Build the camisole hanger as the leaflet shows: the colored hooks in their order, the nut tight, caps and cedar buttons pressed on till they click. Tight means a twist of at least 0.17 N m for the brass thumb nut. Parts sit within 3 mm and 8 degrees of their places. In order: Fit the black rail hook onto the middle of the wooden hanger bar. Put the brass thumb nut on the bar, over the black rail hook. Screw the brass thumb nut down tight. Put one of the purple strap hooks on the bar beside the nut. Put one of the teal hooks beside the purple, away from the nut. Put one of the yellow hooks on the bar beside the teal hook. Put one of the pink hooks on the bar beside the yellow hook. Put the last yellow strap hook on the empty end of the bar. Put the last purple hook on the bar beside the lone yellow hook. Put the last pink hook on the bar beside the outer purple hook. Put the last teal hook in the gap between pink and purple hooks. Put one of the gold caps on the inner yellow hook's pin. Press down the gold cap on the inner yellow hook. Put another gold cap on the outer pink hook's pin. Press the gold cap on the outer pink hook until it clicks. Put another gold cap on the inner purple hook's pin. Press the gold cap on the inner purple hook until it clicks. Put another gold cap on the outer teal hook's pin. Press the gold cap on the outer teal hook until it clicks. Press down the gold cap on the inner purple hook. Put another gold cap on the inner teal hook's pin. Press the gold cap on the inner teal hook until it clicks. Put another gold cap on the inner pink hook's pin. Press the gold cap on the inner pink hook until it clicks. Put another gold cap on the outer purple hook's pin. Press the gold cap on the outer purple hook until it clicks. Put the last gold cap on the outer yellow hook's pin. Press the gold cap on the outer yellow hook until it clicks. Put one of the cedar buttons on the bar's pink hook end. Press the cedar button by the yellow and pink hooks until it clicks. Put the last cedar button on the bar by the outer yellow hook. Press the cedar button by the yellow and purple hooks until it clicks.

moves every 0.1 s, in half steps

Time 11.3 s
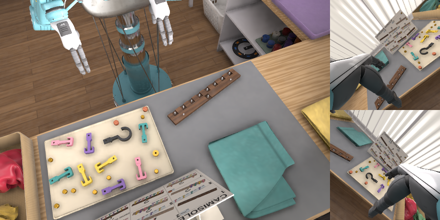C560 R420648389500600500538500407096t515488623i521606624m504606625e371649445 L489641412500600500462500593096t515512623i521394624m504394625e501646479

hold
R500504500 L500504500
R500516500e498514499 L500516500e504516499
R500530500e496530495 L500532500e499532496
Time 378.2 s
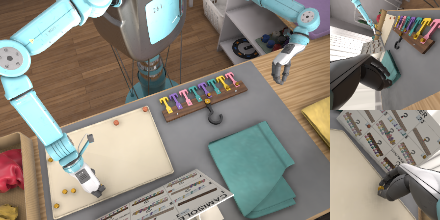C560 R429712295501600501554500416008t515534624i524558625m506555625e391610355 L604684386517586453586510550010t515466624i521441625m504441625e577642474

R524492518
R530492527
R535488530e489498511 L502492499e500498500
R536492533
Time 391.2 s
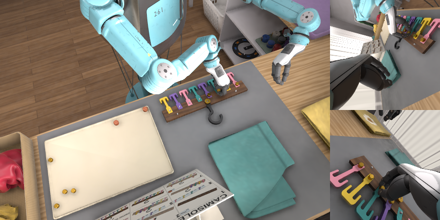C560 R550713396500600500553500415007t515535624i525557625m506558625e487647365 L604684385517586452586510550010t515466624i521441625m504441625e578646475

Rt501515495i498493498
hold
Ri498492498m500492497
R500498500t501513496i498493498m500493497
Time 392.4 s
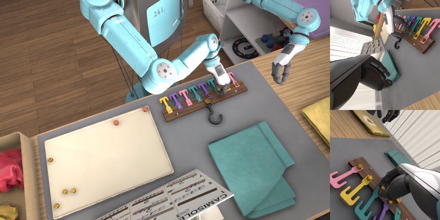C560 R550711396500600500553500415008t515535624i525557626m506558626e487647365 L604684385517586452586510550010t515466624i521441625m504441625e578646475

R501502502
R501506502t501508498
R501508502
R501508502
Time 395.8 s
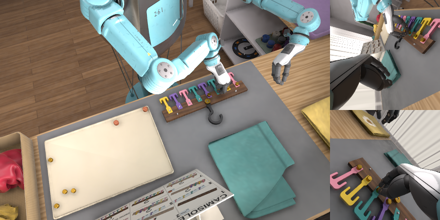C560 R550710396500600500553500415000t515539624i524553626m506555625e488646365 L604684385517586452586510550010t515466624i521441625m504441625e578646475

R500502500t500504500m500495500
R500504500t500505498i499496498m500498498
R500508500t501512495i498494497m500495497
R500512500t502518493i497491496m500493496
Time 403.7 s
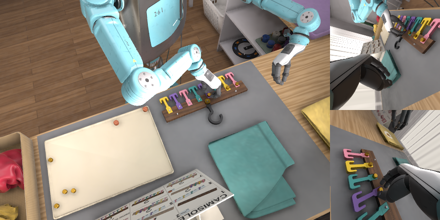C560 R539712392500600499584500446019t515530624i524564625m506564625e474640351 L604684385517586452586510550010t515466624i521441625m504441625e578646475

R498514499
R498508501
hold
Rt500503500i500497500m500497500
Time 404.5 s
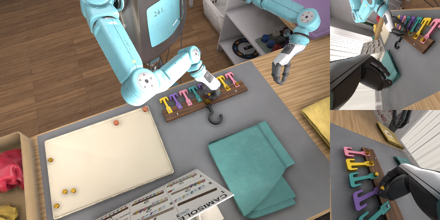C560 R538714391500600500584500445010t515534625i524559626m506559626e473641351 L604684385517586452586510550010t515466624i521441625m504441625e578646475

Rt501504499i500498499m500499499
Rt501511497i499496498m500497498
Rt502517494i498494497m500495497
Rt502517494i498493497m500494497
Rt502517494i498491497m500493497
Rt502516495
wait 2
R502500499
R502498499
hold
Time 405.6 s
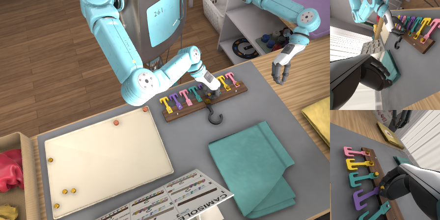C560 R538714391500600500584500445007t515536625i524558625m506558625e473641351 L604684385517586452586510550010t515466624i521441625m504441625e578646475

R500496500
R500496500
hold
hold
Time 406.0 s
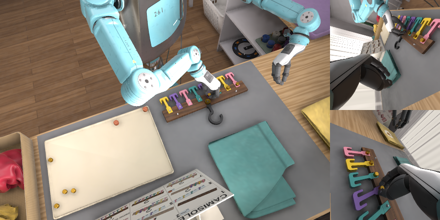C560 R538714391500600500584500445007t515536625i524558626m506558625e473641351 L604684385517586452586510550010t515466624i521441625m504441625e578646475

R500500500
R500502500
R500502500
Rt501512496i499493498m500495498
Rt500504499i500498499m500498499
Rt500499500i500501500m500501500
Rt500499500i499502500m500501500
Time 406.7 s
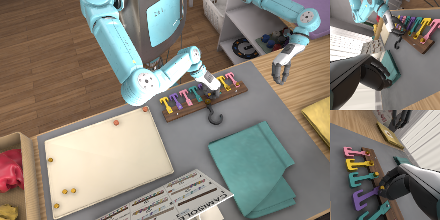C560 R538714391500600500584499445010t515535625i524560626m506559625e473641351 L604684385517586452586510550010t515466624i521441625m504441625e578646475

Rt500498500i499502500m500502500
Rt500498500i500502500m500502500
Rt500495500i500505500m500505500
Rt500494500i500504500
Ri500502500m500502500
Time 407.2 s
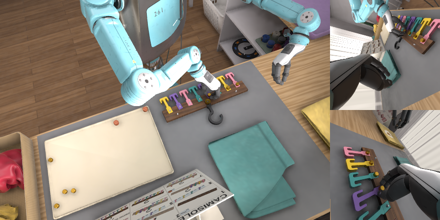C560 R538714391500600500584500445019t515531625i524564626m507564625e473641351 L604684385517586452586510550010t515466624i521441625m504441625e578646475

Rt501496500
Ri500499500
Rt500501500
hold
Rt500502500
Ri500499499
hold
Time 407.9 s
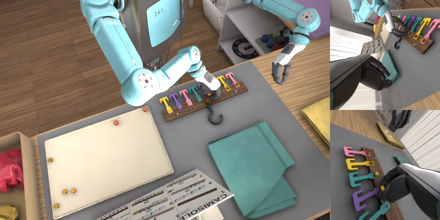C560 R538714391500600500584500445020t515529625i524563625m506564625e473641351 L604684385517586452586510550010t515466624i521441625m504441625e578646475

R500498500
R500494500
R499490498i500501501e501488496
R498490499
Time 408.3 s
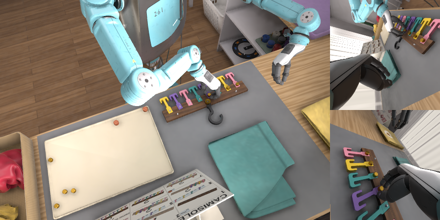C560 R538712391500600500584499445020t515529625i524564625m506564625e473640351 L604684385517586452586510550010t515466624i521441625m504441625e578646475

R495490497
R492490494
R492488492
R489488491
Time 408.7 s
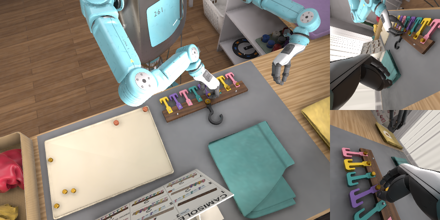C560 R537711390500600500584500445020t515529625i524564626m506564625e472639350 L604684385517586452586510550010t515466624i521441625m504441625e578646475

R487488489
R484488488
R479488485500502500500
R476488482500504500500
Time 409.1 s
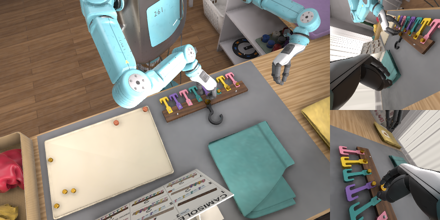C560 R533708388500600500583499445020t515529625i524564626m506564625e468637347 L604684385517586452586511550010t515466624i521441625m504441625e578646475

R473488478500506500500e475486484
R468488476500506500500
R463488473501508502500
R460490470501508502500
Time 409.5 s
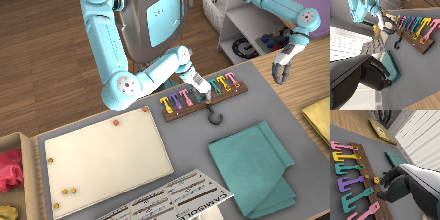C560 R525705382500600500580500440020t515529625i524564626m506564625e461635344 L604684385517586452586510550010t515466624i521441625m504441625e578646475

R455490467500508500500
R450490464500508500500e443482483
R446490461500508500500
R444490457500508500500
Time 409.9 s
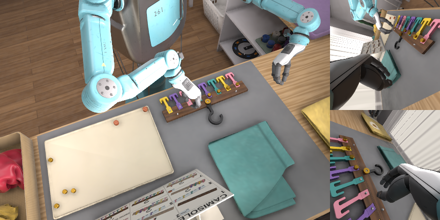C560 R515703374501600500577499436020t515529625i524564626m506564625e449631340 L604684385517586452586511550010t515466624i521441625m504441625e578646475

R439492453500508500500
R435492452500508500500m500501500e415472495
R432494449501508502500
R431496445501508502500
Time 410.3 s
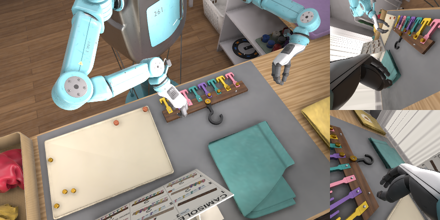C560 R500701363500600500573500431021t515529625i524564626m507565625e430626339 L604684385517586452586511550010t515466624i521441625m504441625e578646475

R428496443500508500500
R423496441500508500500
R421498441500508500500
R421498439500508500500
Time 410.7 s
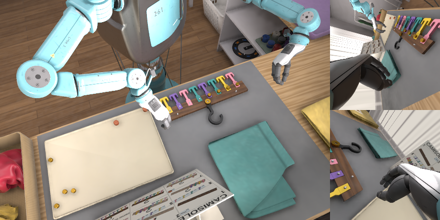C560 R484700351500600500569500427021t515529625i524564626m507565625e407620345 L604684385517586452586511550010t515466624i521441625m504441625e578646475

R421498439500508500500
R418498438500508500500
R416500438500508500500
R417502440500510500500e438480555
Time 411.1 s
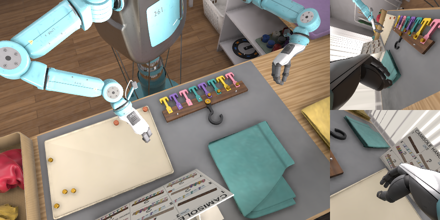C560 R468700339500600500565500424021t515529625i524564626m507565625e390613357 L604684385517586452586511550010t515466624i521441625m504441625e578646475

R419504440498510501500
R421504439498508501500
R421504439500508500500
R423504441500508500500t500499500i500501500e478484527
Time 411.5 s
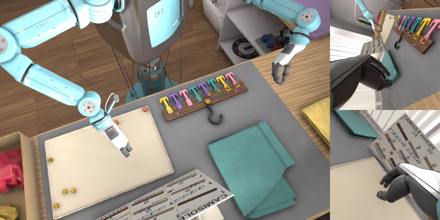C560 R449701325500600500559500419021t515529625i524564626m507565625e381609366 L604684386517586452586510550010t515466624i521441625m504441625e578646475

R426504444500508500500
R429506445500508500500
R429508447501508502500
R432506450500508500500
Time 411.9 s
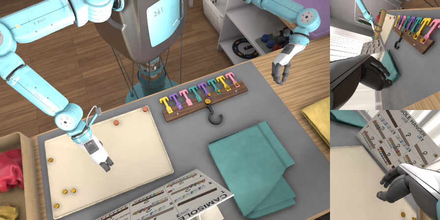C560 R435702315500600500555500417022t515528625i524565626m507565625e379606368 L604684385517586452586510550010t515466624i521441625m504441625e578646475

R437506451500508500500
R441506454498510501500
R447508459498508501500
R448510463501508502500
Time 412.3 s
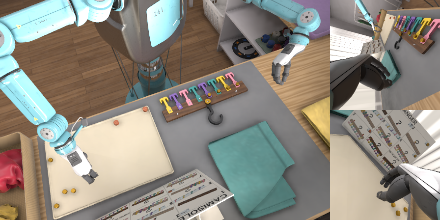C560 R421704305500600500549500413022t515528625i524565626m507565625e381603366 L604684385517586452586510550010t515466624i521441625m504441625e578646475

R453508465501508502500
R458508468500508500500
R461508472500508500500
R466508474500510500500
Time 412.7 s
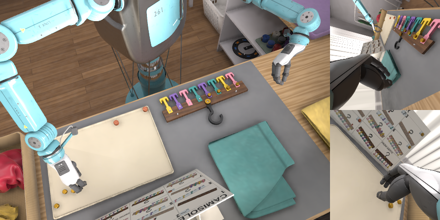C560 R412706298500600500544500410022t515528625i524565626m507565625e385602362 L604684385517586452586510550010t515466624i521441625m504441625e578646475

R471508477498508501500
R473508478498506501500
R479508483500506500500
R482508486500506500500
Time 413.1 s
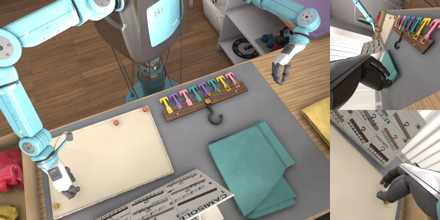C560 R407708294500600500539500408022t515528625i524565626m507565625e387604360 L604684385517586452586510550010t515466624i521441625m504441625e578646475

R484508488500504500500
R487508489500502500500
R492508492
R494506493500502500500
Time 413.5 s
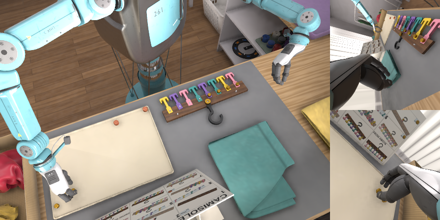C560 R404709292500600500538500408022t515528625i524565626m507565625e388606358 L604684385517586452586510550010t515466624i521441625m504441625e578646475

R495506495
R497506497
R498506499
R498506499
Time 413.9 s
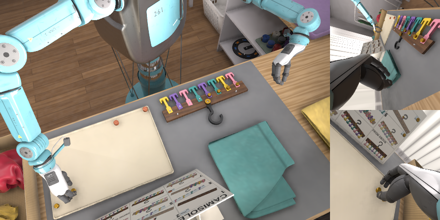C560 R403711292500600500537500407022t515528625i524565626m507565625e389607358 L604684385517586452586510550010t515466624i521441625m504441625e578646475

hold
hold
hold
R500504500
R500510500
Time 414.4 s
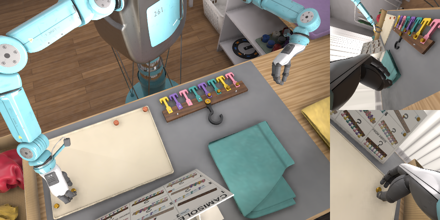C560 R403712292500600500537500407022t515528625i524565626m507565625e389607357 L604684385517586452586510550010t515466624i521441625m504441625e578646475

R502514499
R501514498
R499514498
R500514500
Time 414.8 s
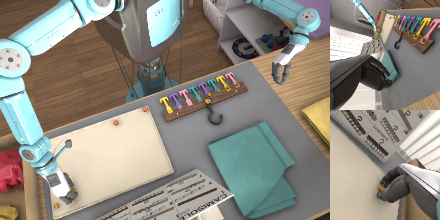C560 R403715291500600500537500407022t515528625i524565626m507565625e390610357 L604684385517586452586510550010t515466624i521441625m504441625e578646475

hold
hold
hold
Rt500506500i500494500m500495500
hold
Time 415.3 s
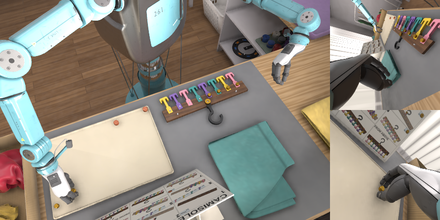C560 R403715292500600500537500407018t515530625i524563626m507563626e390611356 L604684385517586452586510550010t515466624i521441625m504441625e578646475

Rt500506500i500493500m500495500
Rt500506500i500493500m500494500
R499500498t500506500i500493500
Rt500503499i500497499m500499499
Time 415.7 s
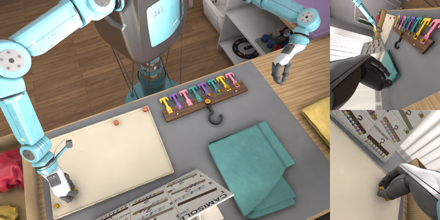C560 R403715292500600500537500407009t515533626i524557627m507558626e390611356 L604684385517586452586510550010t515466624i521441625m504441625e578646475

Rt501510496i499495497m500497497
Rt502517493i498493496m499494496
Rt502520492i498491496m499491496
Rt502515495i498492497m499493497
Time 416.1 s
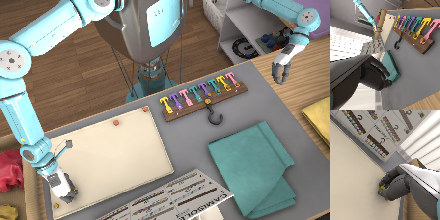C560 R403715291500600500537500407007t515536624i525557625m506559625e390611356 L604684385517586452586510550010t515466624i521441625m504441625e578646475

R500498500t501512497i498493498m500494498
R502496501t501510497m500495498
R502494501t501509497i498494498
R505492503
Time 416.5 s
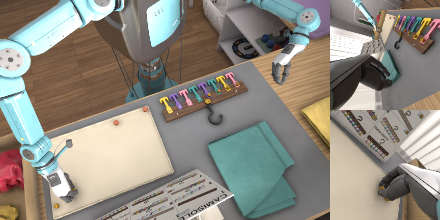C560 R404714292500600500537500407008t515535624i524557626m506559625e390610357 L604684385517586452586510550010t515466624i521441625m504441625e578646475

R505492505t501509497
R508492506i499495498
R510494507t501509497m500496498
R513492511t501508498
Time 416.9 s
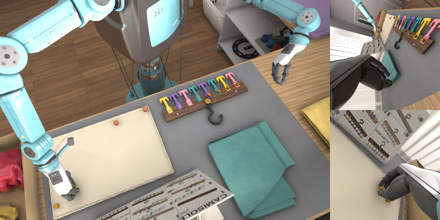C560 R406713293500600500537500407008t515535624i524557625m506559625e388609358 L604684385517586452586510550010t515466624i521441625m504441625e578646475

R516492512
R519490517m500496499
R525492522i499496499
R530492525
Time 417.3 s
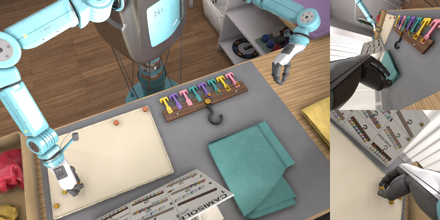C560 R410711297500600500537500407008t515535624i524557626m506559625e384609362 L604684385517586452586511550010t515466624i521441625m504441625e578646475

R535494528
R540492530
R543492534
R548492537
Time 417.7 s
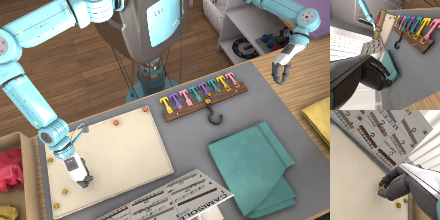C560 R419709304500600500537500407008t515535624i524557626m506559625e379613369 L604684385517586452586510550010t515466624i521441625m504441625e578646475

R553492539e482524526
R556492543
R559494546
R562494549500502500500
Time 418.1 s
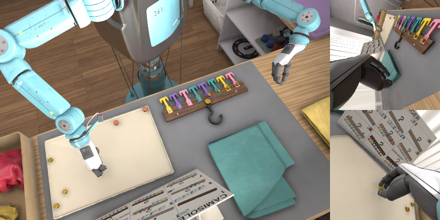C560 R429708312500600500537500407008t515535624i524557626m506559625e376617374 L604684386517586452586510550010t515466624i521441625m504441625e578645475

R566492550500504500500e507508490
R571492553500504500500e520492467
R576494556502504499500e532484452
R578496557502506499500e545484440
